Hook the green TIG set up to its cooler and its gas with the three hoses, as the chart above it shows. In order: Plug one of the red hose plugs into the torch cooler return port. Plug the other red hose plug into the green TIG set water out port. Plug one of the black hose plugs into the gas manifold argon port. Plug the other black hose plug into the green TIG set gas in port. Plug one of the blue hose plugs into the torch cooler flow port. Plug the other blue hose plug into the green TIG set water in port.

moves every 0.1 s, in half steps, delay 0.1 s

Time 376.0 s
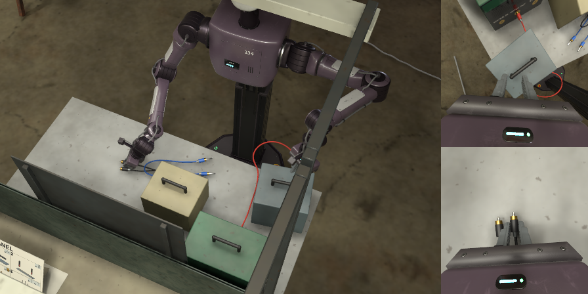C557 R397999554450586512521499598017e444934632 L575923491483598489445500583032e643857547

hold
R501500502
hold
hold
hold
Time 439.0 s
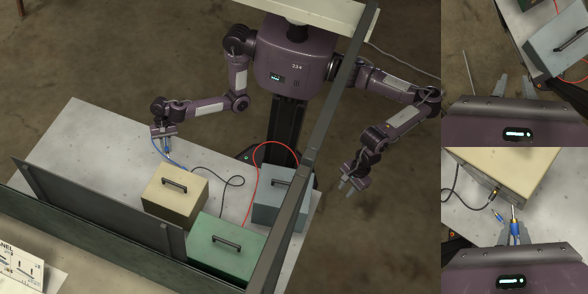C557 R445967548506590456401499484016e522939594 L619923474483598489445500584032e687857530

R458454493489532498500
R459454493489530499500e473494482
R459454493487530500500
R456452496487526500500
R453450499488520502500
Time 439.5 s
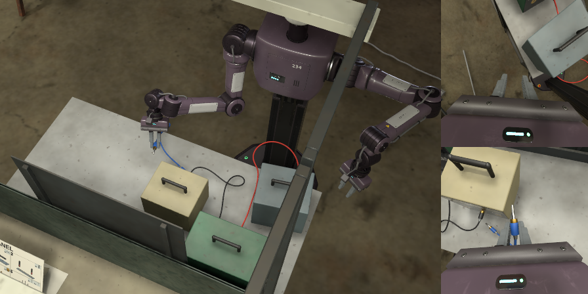C557 R433954545493584446401500513016e515937589 L619923474483598489445500584032e687857530

R449454500489516504500
R447456499489516504500
R444454498491516503500
R442450497491516503500
R440450497489516504500
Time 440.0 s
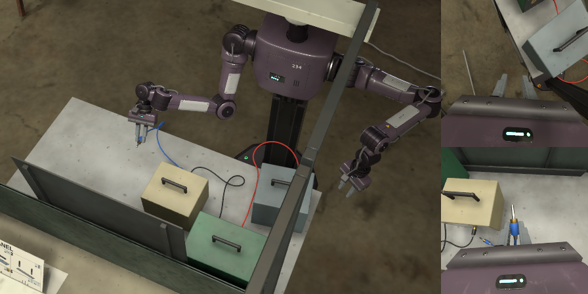C557 R418941544482578440404499528016e505933582 L619923474483598489445500584032e687857530

R443452500489518504500
R448452501489518506500e462474477
R449448500489516506500
R453446499489516504500
R454446497489516504500
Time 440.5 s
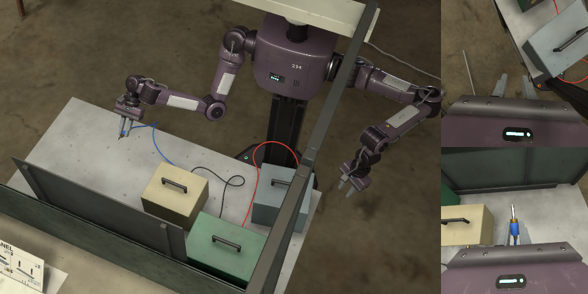C557 R403928543469570436410499543016e495925575 L619923474483598489445500584032e687857530

R459446491489514506500
R462446488487510506500
R466442488487508506500
R469438490487506506500
R471436489488504508500
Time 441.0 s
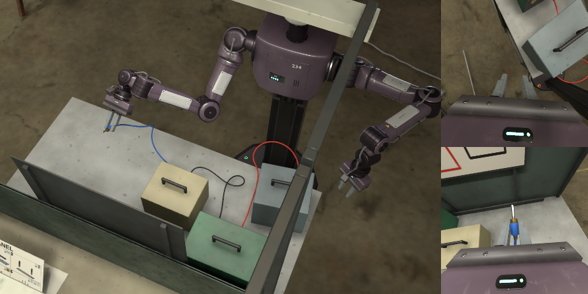C557 R393913539459561432414500551016e489915567 L619923474483598489445500584032e687857530

R473436488488504508500
R482450489490504508500
R489464493493502504500
R497482497
R501492502
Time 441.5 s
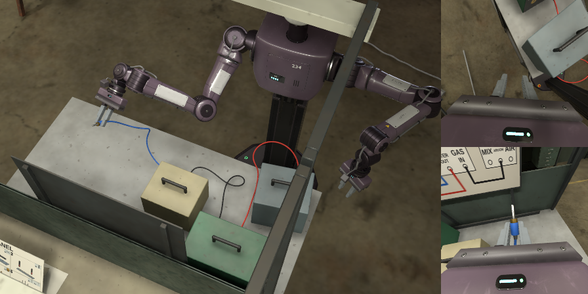C557 R388901536455554429415500553016e487908562 L619923474483598489445500584032e687857530

hold
hold
hold
hold
hold
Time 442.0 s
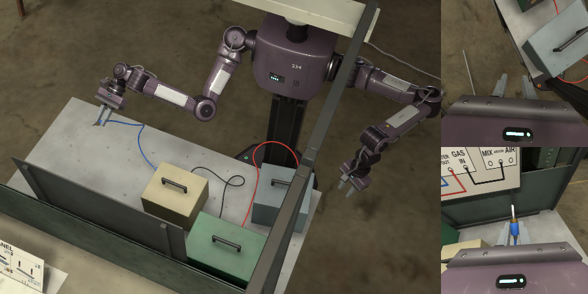C557 R388901536455554428415500553016e487908562 L619923474483598489445500584032e687857530

R503498501
hold
hold
R501498504
hold
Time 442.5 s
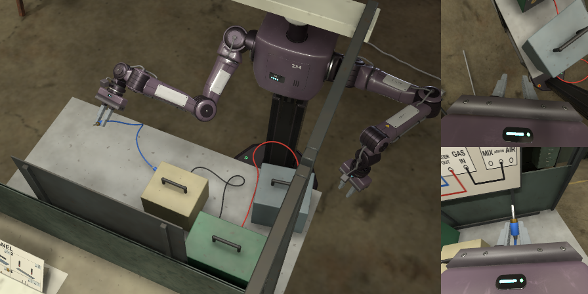C557 R389901536455554428415500553016e487908562 L619923474483598489445500584032e687857530

hold
hold
hold
hold
hold
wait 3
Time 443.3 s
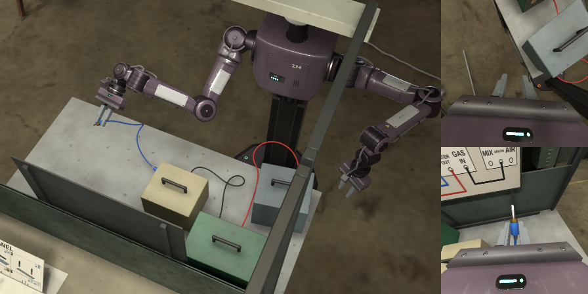C557 R389901536455554429415500553016e487908562 L619923474483598489445500584032e687857530

hold
hold
hold
hold
hold
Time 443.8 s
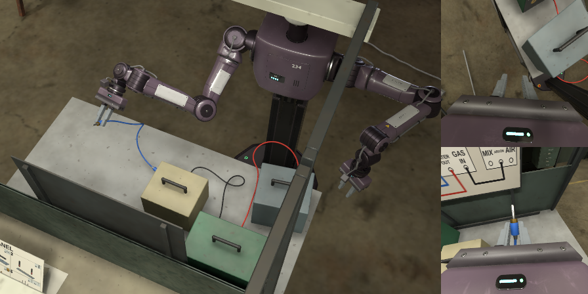C557 R389901536455554428415500553016e487908562 L619923474483598489445500584032e687857530

hold
hold
hold
hold
hold
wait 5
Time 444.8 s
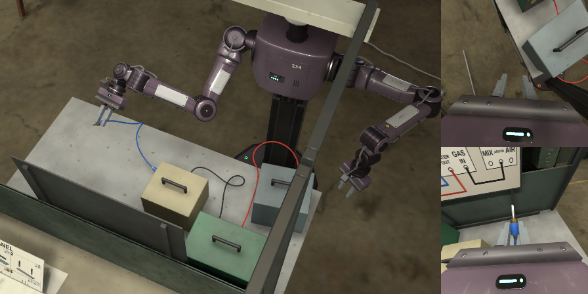C557 R389901536455554428415500553016e487908562 L619923474483598489445500584032e687857530

hold
hold
hold
hold
hold
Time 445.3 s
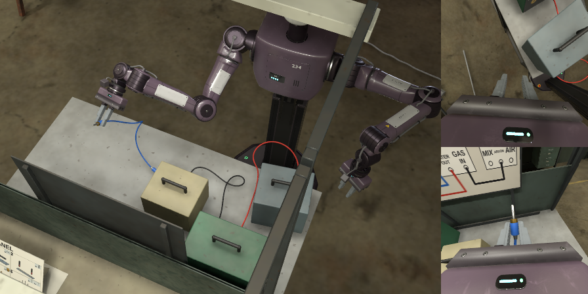C557 R389901536455554428415500553016e487908562 L619923474483598489445500584032e687857530

hold
hold
hold
hold
hold
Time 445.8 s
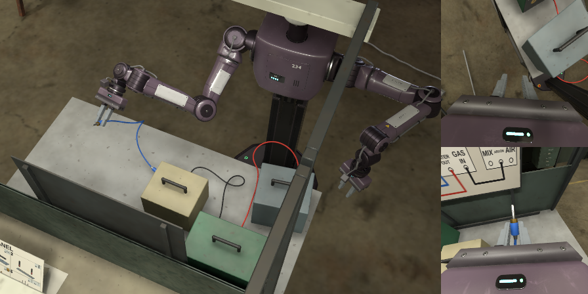C557 R389901536455554428415500553016e487908562 L619923474483598489445500584032e687857530

hold
R496484499496502501500
R489466493491502505500
R488452489490502508500
R487442487488502508500
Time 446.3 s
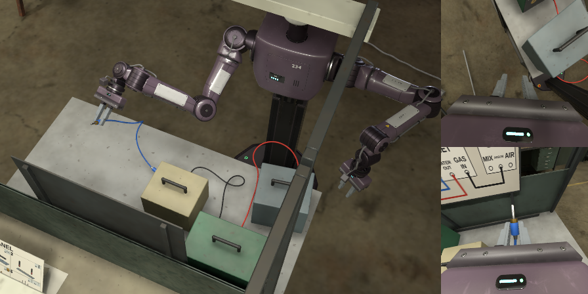C557 R387896535453549427416500554016e487903559 L619923474483598489445500584032e687857530

R487436487486504509500
R490434489484504510500
R487436487485504512500
R485436486487504511500
R490436484486502509500
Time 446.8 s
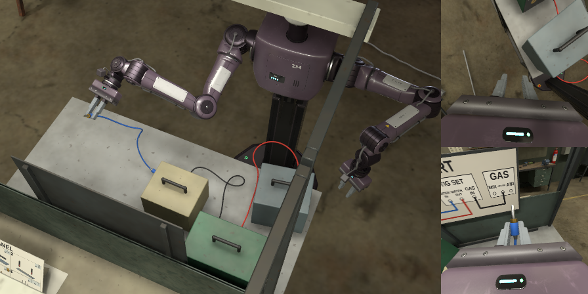C557 R383879531447535423417500556016e488890551 L619923474483598489445500584032e687857530

R494436487486502509500e509438478
R497436491486504509500
R499434490488502508500
R497434492490502508500
R499434490490502508500
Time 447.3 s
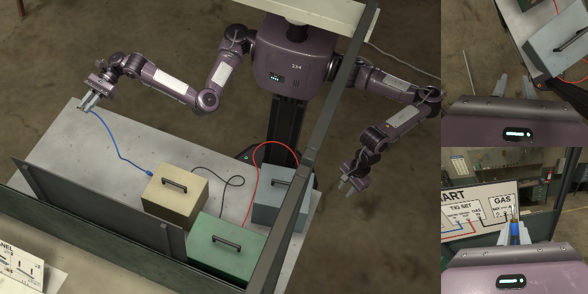C557 R381862526443521420419500558016e490876547 L619923474483598489445500584032e687857530

R501434489488500508500
R502432489488500508500
R502430493490500508500e507452496
R502430495490502508500
R502432495488502508500
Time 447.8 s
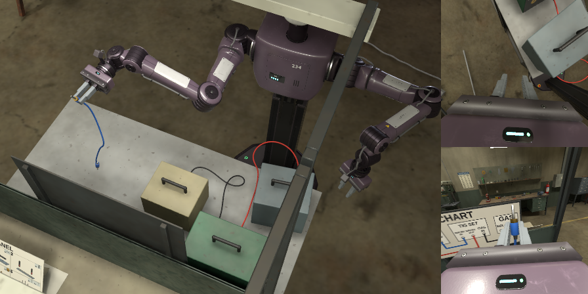C557 R381844523442509419419500559016e492864545 L619923474483598489445500584032e687856530

R502434495490500508500
R502434493490500508500
R502436493490502508500
R508438493488500508500e517456500
R513438495488500508500
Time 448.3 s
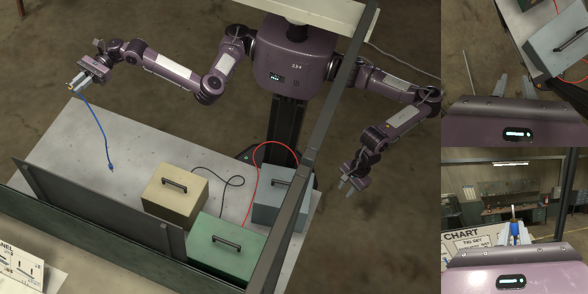C557 R382826520441497420419500559016e495853545 L619923474483598489445500584032e687857530

R513436495489502506500
R511436494493502504500
R514438493495500504500e508472506
R518436492495500504500
R525436487495500504500
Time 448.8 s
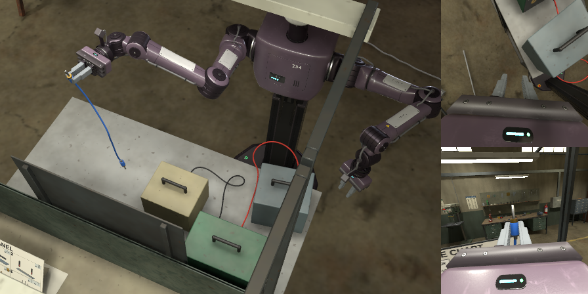C557 R385809518441487420420500560016e499846546 L619923474483598489445500584032e687857530

R534434482495500504500
R540440482495500504500
R543448483495500504500e532484495 L501500502500500500503
R544462485495500504500 L499500498500506500500
R542472486495500504500 L496500495500512500494
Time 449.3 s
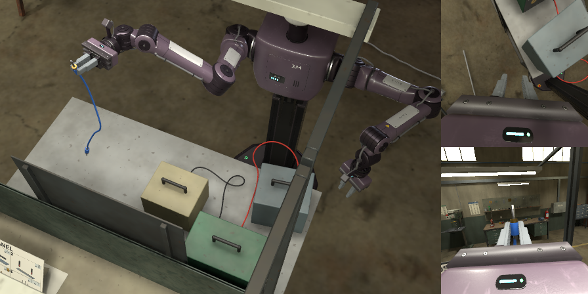C557 R395793512441482421420500560016e506842545 L619923474483598489446500584032e687856530

R542484486 L492502490500518500500
R544492485498498501500 L487504487499522503490
R545498484 L485508488499524503500
R542498486 L486510490498524501500
R525496493e503536490 L492506496500514500500
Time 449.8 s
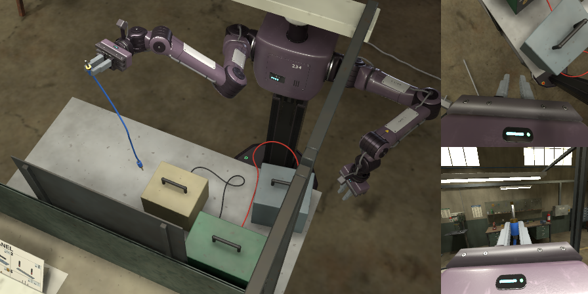C557 R408790507442479421419500559016e516845543 L616925470480598492463500593022e684855526

Re473556490 L496500501
Re463560491
Re465556495
Re466554499
Re467550503
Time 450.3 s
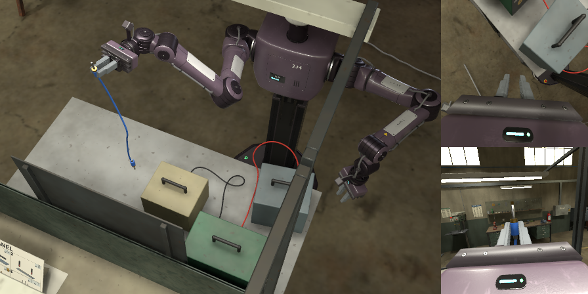C557 R409790506442480421419500559016e506861541 L615925470480598493467499594022e683855526

Re466546505
Re465544508 L501498504500500500497
R515500499498498501500e477542508 L494504502498506501507
R535500492 L488512496498516501490
R550500485500498500500 L485518493500524500500
